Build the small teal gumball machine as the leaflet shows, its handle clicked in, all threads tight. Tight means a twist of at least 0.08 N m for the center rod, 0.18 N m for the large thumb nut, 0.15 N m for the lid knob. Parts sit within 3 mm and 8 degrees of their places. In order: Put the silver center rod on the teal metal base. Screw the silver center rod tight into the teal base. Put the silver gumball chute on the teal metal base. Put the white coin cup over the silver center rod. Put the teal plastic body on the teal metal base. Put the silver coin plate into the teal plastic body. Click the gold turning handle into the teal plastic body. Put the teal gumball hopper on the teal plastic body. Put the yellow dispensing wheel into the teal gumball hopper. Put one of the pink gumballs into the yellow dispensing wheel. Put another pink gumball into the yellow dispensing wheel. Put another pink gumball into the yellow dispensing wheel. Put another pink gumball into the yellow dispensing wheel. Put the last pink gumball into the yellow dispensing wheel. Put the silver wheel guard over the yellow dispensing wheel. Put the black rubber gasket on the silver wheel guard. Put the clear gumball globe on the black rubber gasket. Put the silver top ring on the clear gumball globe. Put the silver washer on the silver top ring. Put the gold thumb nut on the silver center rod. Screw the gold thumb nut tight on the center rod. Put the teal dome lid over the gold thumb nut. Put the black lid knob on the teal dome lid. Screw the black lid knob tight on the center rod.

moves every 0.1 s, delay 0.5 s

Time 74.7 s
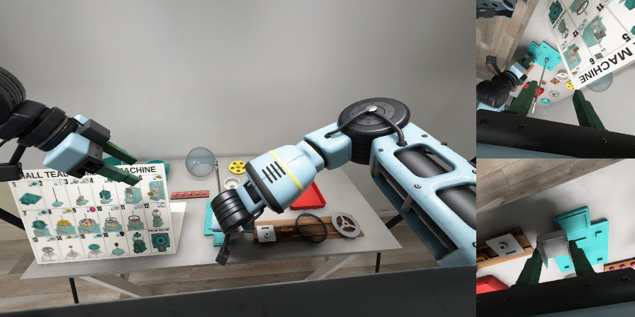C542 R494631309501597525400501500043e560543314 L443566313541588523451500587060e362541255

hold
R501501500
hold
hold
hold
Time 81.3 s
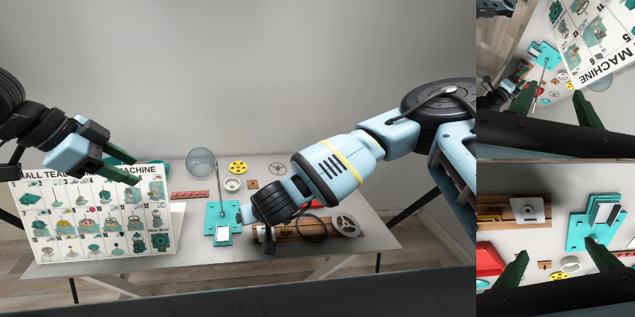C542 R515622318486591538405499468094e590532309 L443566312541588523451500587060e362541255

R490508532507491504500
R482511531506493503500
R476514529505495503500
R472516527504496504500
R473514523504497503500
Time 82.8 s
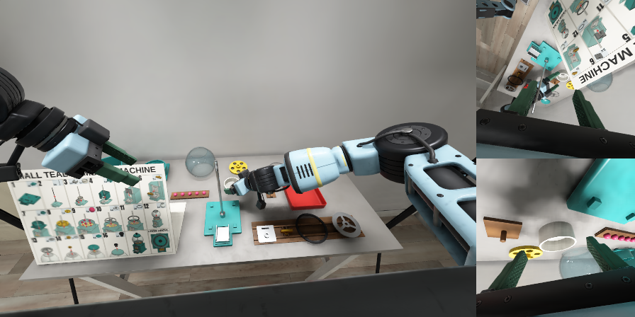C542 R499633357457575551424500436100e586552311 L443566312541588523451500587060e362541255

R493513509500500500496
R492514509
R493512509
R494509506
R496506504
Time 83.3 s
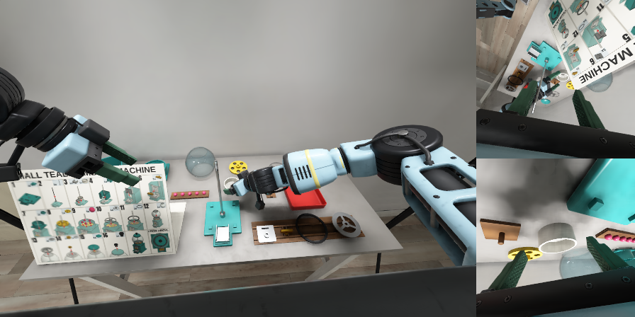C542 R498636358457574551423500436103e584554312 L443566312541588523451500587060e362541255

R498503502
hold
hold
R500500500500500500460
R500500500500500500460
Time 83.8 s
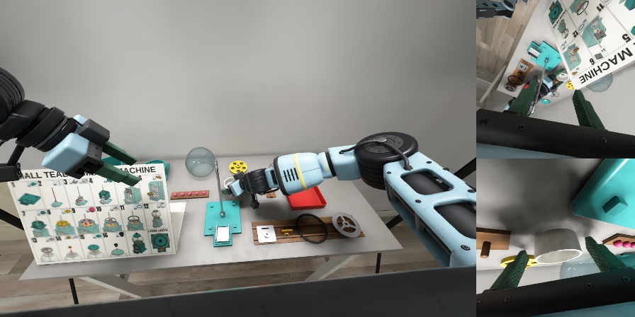C542 R494641362457574551423500436096e579558312 L443566312541588523451500587060e362541255

R500500500500500500467
hold
hold
hold
hold
hold
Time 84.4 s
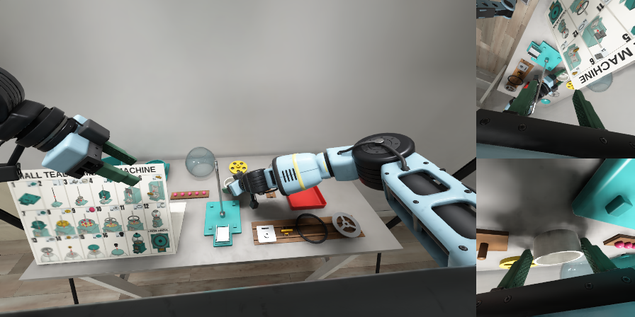C542 R494642363457574551423500436070e578559312 L443566312541588523451500587060e362541255

R500496500
R500491500
R501483500
R501475500
R501466500
R501460499e505465499
R502455499
R502452499
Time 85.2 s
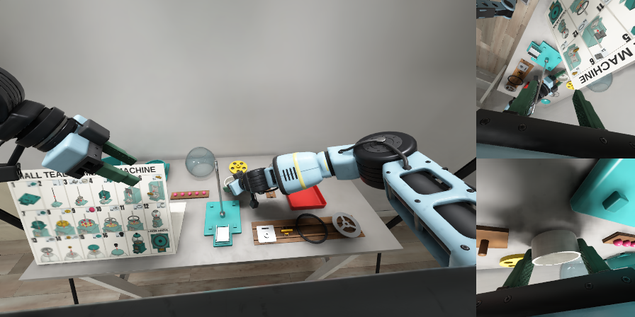C542 R494639362457574551423500436069e579556313 L443566312541588523451500587060e362541255

R502451498
R501449498
R502450498e504461489
R502449499
R502449499
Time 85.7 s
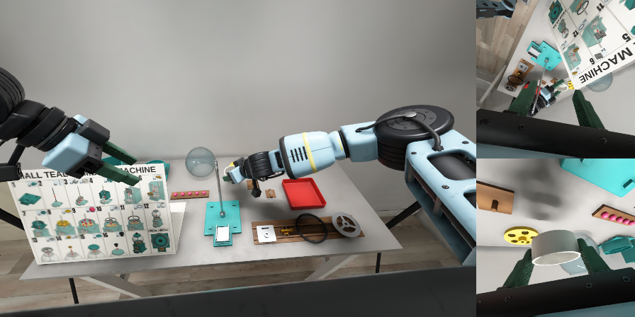C542 R495618362457574552423500436069e583538312 L443566312541588523451500587060e362541255

R502450497
R500453494
R498456490500501500500e503475487
R495460485500502500500
R493468479500503500500
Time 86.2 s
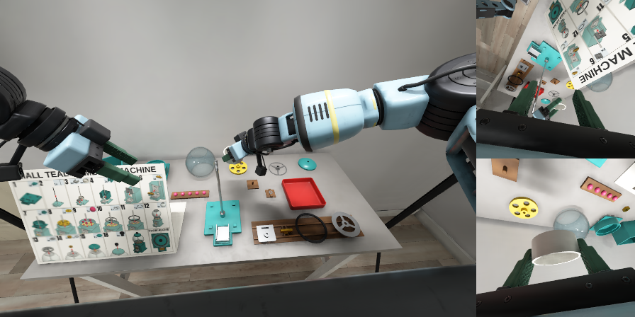C542 R496591362457574551423500436069e586518306 L443566313541588523451500587060e362541255

R491476474500504500500
R490485470500505500500e491480489
R490493469500505500500
R490497468500505500500
R491502469499506500500
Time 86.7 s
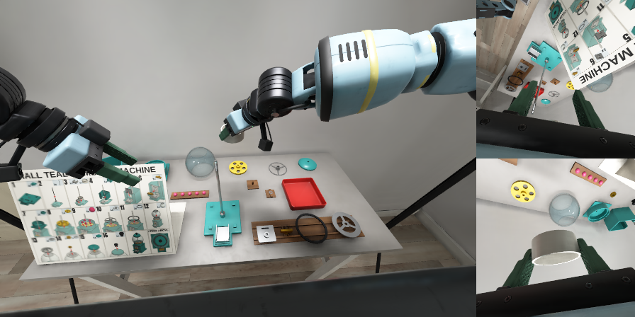C542 R495566355458574552422500437069e587504299 L443566312541588523451500587060e362541255

R491500470500505500500e485486493
R492502474500504500500
R494505479500503500500
R496506486500502500500
R497508491
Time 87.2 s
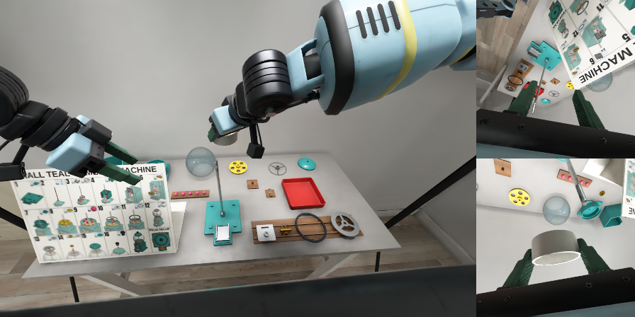C542 R490561340463574556416500445069e582497295 L443567313541588523451500587060e362541256

R498507495499501500500
R499505499
hold
R500501500
hold
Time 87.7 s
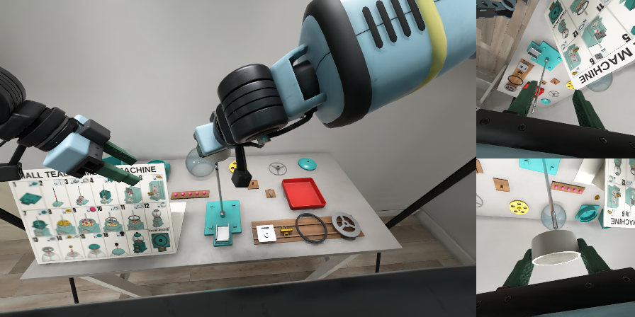C542 R487563328467574558413500451069e576493293 L443566313541588523451500587060e362541255

hold
R500502500
R500504500
R500508500
R500511500
R500516500e494504504
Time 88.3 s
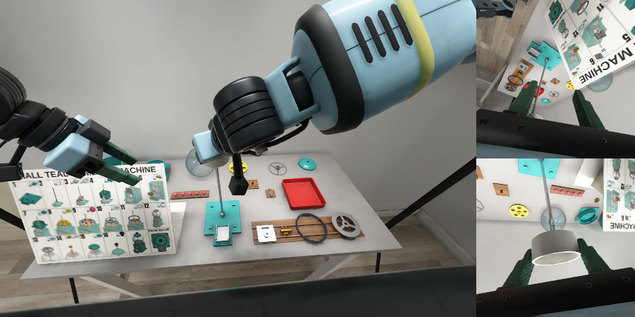C542 R486565327467575558413500451069e575493294 L443566313541588523451500587060e362541255

R500522500
R500528500
R501533500 L500501500
R501534500
R501535500
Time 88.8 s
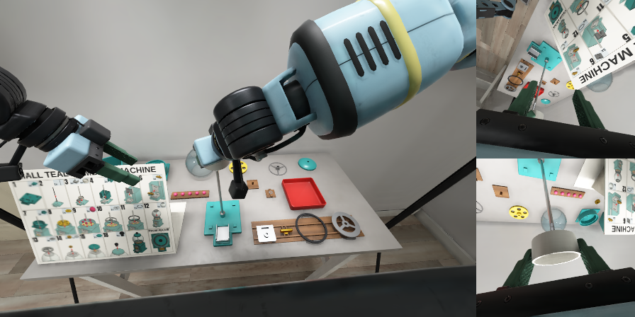C542 R486569327467575558413500451069e573495295 L443566313541588523451500587060e362541255

R500536499e488521514
R500536499
R500537499
R500533501501500500500
R501537500
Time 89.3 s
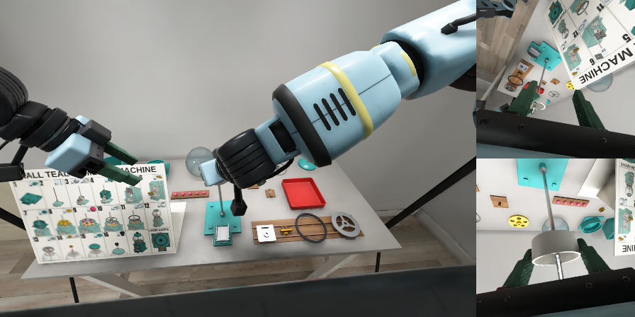C542 R486586327467575558413500451069e569506303 L443566313541588523451500587060e362541255

R500537500
R500537500
R500535500e492528506
R500531499
R500526499
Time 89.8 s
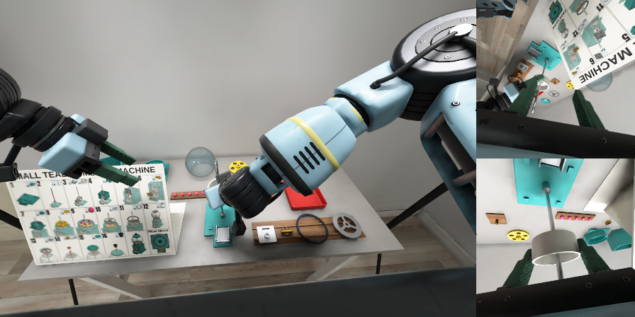C542 R486605326468574558413500451069e564519309 L443565312541588523451500587060e362541255

R500520500
R500512500
hold
R500501499
hold
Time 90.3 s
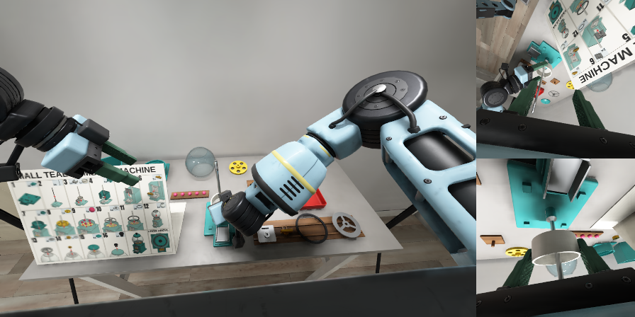C542 R486624327468574558413500451069e560535313 L443566312541588523451500587060e362541255

hold
R500501500
hold
R500503500
R499504500
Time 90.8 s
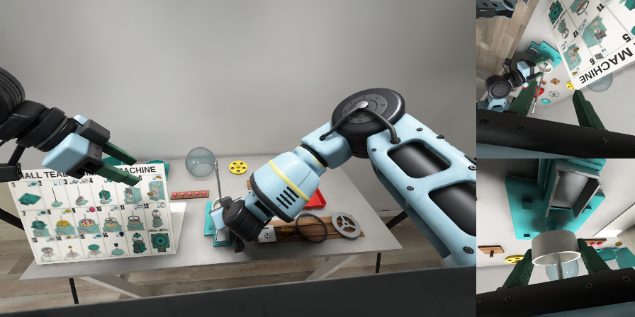C542 R486629327468574558413500451069e559537314 L443566312541588523451500587060e362541255

R499506500
R499508500
R500509500
R500509500
R500510500
R500510499
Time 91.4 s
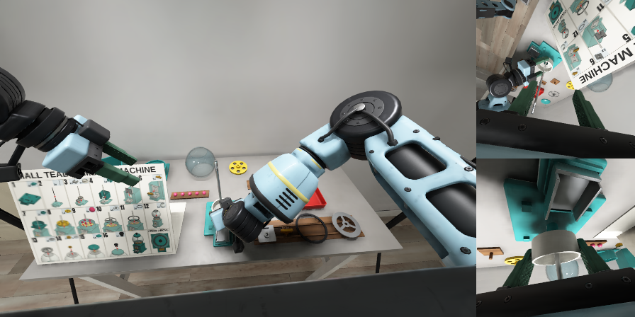C542 R486631327468574558413500451069e559539314 L443566312541588523451500587060e362541255

R500508500
R500506500e503509500
R500505500e506511500
Re507510500
R500502500
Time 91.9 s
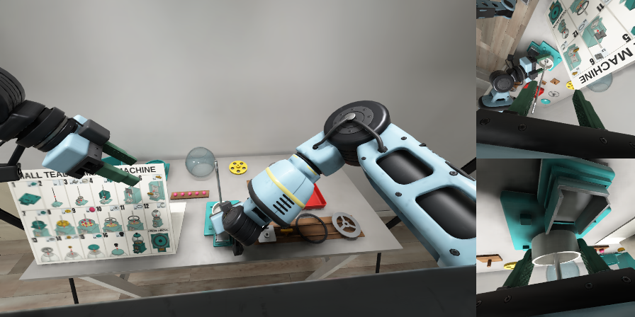C542 R486636326468575558413500451069e558544314 L443566312541588523451500587060e362541255

hold
hold
R500502500500500500519
hold
hold
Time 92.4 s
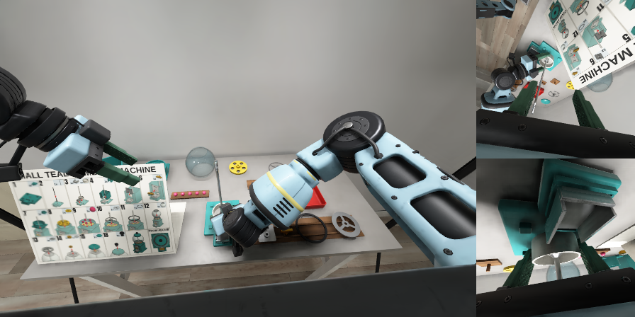C542 R486638327468574558413500451069e560548315 L443566313541588523451500587060e362541255

R500499500
hold
hold
hold
R501497499 L497500501
R502493496 L493500502500499500503
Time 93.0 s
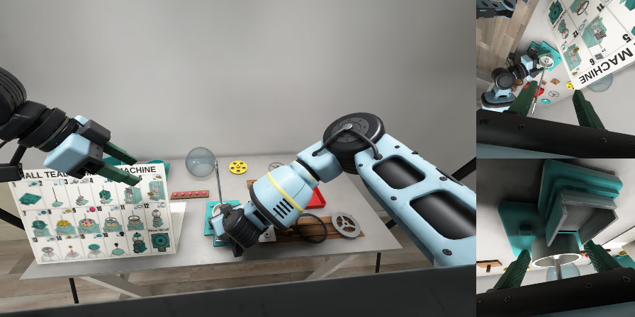C542 R486639327468574558413500451088e560549314 L443566312541588523451500587060e362541255

R503486493 L488500504499498501500
R505481491 L483501506499497502493
R509478489499500499500 L478501508499496502500
R512477487498501499503 L474501509498496502493
R517479487495501498500 L471500510498496502500
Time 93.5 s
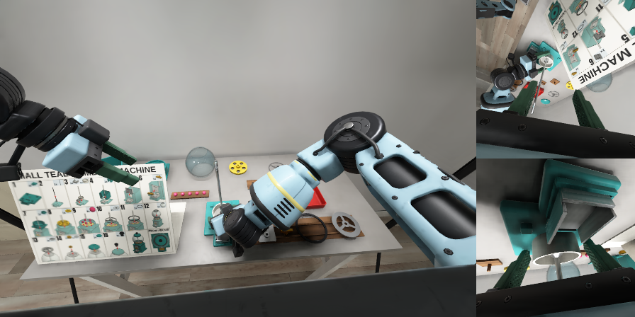C542 R486637326467574558413500451088e561547314 L441566313541588523451500587064e362541254

R523484489492502496495 L469501511498495502500
R529487490490503495500 L468501512498495503500
R532491491488503494500 L469500512498495503496
R536493492487503493500e524472491 L468499512498495503500
R538494494486503493500 L468500511498495503497e499497497
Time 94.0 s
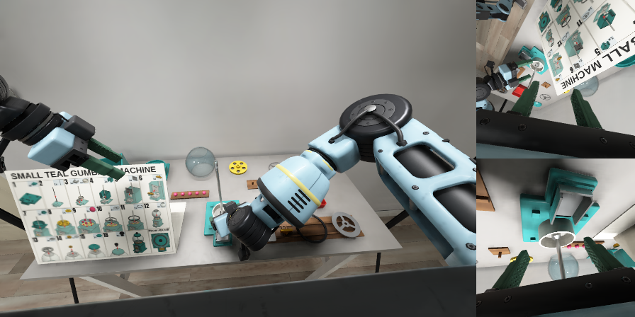C542 R494625319470578555412500452091e566537314 L427566318536591523444501583055e360542251

R540494496486503493500e537487488 L468501511498495503500
R541495498486502493503e547503487 L468500511498495503500
R543498501486501493500e550513486 L468501511498495503500
R544498504487501493496e546512484 L469500512498495503496
R544499504487501493500 L469502511498495503500
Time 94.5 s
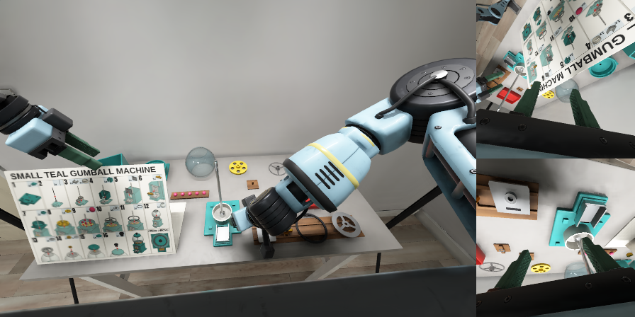C542 R510620315481590539410500457086e580523309 L411567323530593522437501578048e359542248

R544498506487500494500e536511482 L468501511498495503500
R544497506486500494500 L469500510498495502500
R544499504486500494500 L473501510499495502497
R539498505488500494500e519506487 L477500509499496503500
R533499504490500495500e516512490 L481501507499497502500
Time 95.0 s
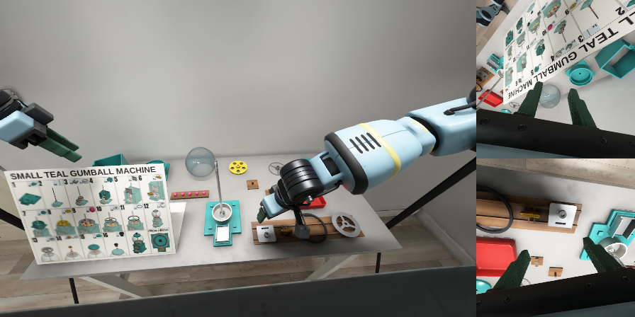C542 R534618315494599515409500459086e604527301 L394567330523595521430501572044e360541249

R524499503493500496500 L486500505499498501500
R515499501496500497500 L492500503499499501500
R507499501 L496499501500499501500
hold
hold
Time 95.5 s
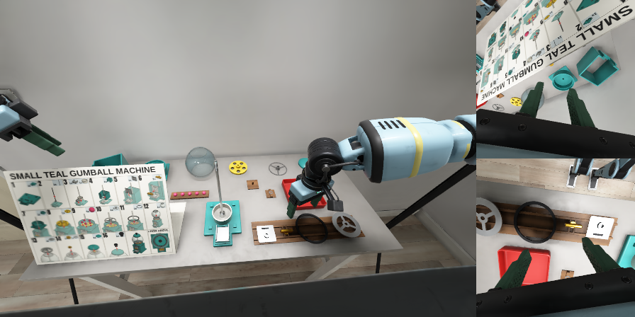C542 R556617318503600491409499459086e618532292 L380567334518596520425500566041e361541252

R500500500
hold
B500502499
B500506496
B500510493
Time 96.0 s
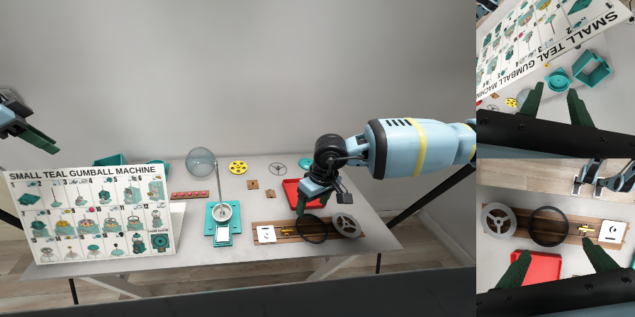C542 R560616318506599487409500459086e620533291 L378567335517597519424500565041e361541252

B500514491
B500518489
B501521486
B501524483
B501528482
B501530481
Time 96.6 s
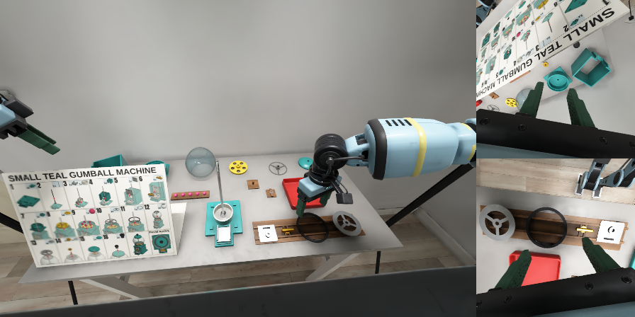C542 R560616318506599488409500459086e619533291 L377567335516597519424500565041e361541252

B501532479
B501534477
R500500500 B501536476
B501537476
B502538475
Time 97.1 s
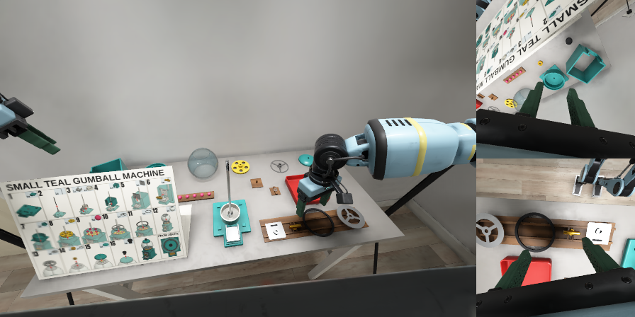C542 R560616318506599488409500459086e620533291 L377567335517597519424500565041e361541252

B502538475
B501538475
B501537476
B501535477
B502534478
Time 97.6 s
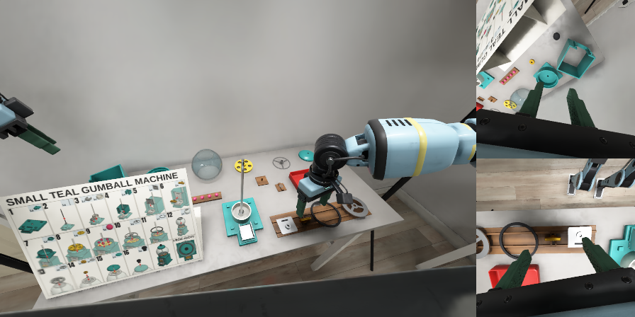C542 R560616318506599488409500459086e620533291 L377567335517597519424500565041e361541253

B501532479
B501530480
B501527482
B501523484
B500520486
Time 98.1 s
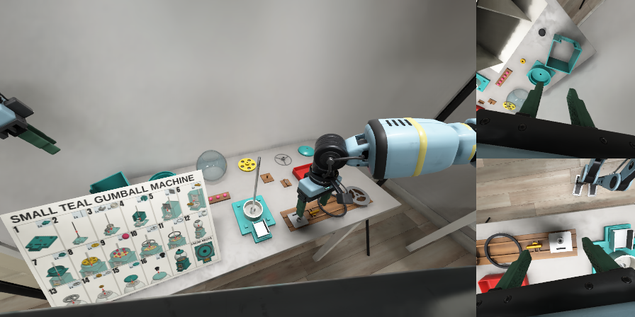C542 R560616318506599488409500459086e620533291 L378567335517597519424500565041e361541253

B500517489
L501500500 B500513492
B501509494
B501505497
hold
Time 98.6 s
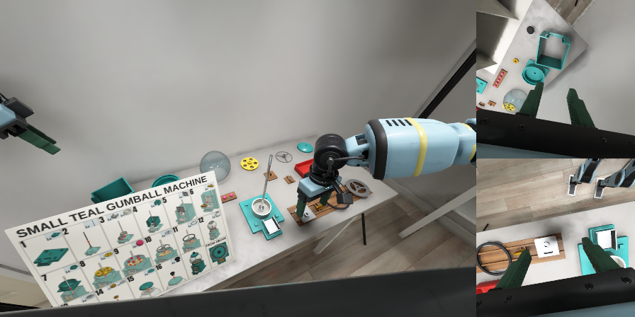C542 R560616318506599488409500459086e620533291 L378567335517597519424500565041e361541252

hold
hold
hold
hold
hold
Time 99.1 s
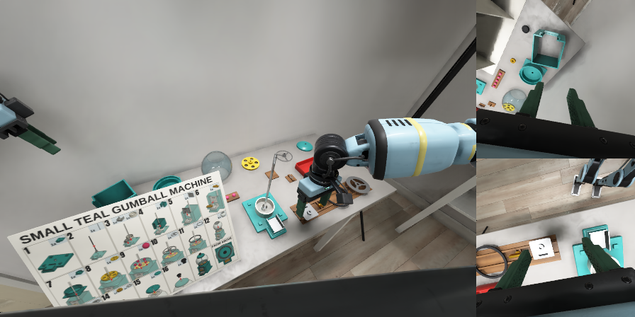C542 R560616318506599488409500459086e620533291 L378567335517597519424500565041e361541252

hold
hold
L500505501
L501511502501500499503
L501519503503500498500
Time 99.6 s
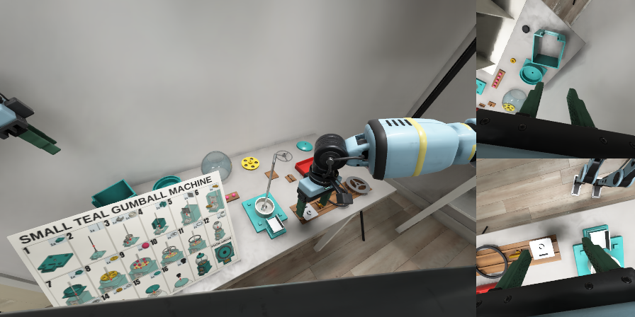C542 R560616318506599488409500459086e620533291 L378567335517597519424500565041e361541252

L501527504504500497494
L502535506504500496500
L503539507505500495500
L503541508506500495500
L502541508506500496500
L502541508505500496500
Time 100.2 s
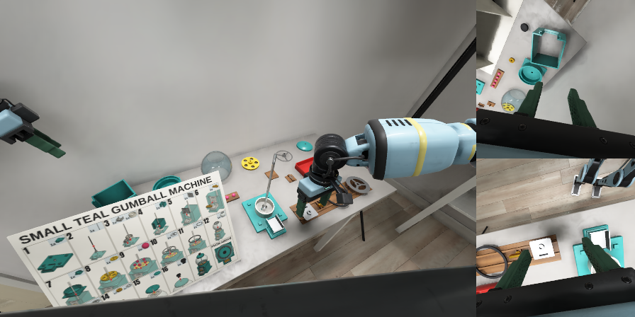C542 R560616318506599488409500459086e620533291 L378573336519596522424500565043e360544250

L502540508505500495503
L501536507505500496500e500507497
L501530505505500497495
L500520504503499498500
L500514502501499498500
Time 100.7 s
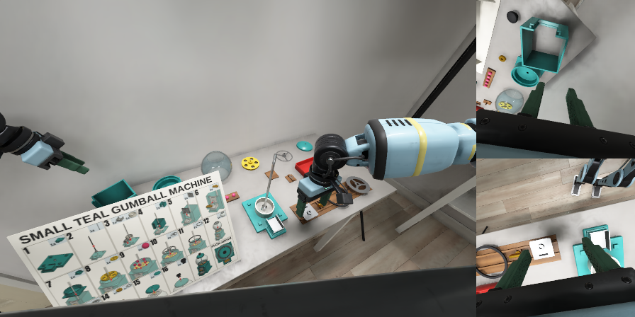C542 R560616318506599488409500459086e620533291 L380597341527591532424500565038e359551247

L500506502501500499500
hold
hold
hold
hold
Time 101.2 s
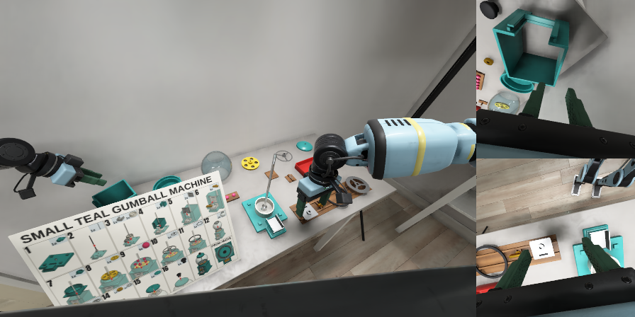C542 R560617318506599488409500459086e620533291 L380612344532587537424500564036e359555247

hold
L500502500500500500503
L501505500
L501509501500500500496
L501513502500500500494
L502517502
L502518502
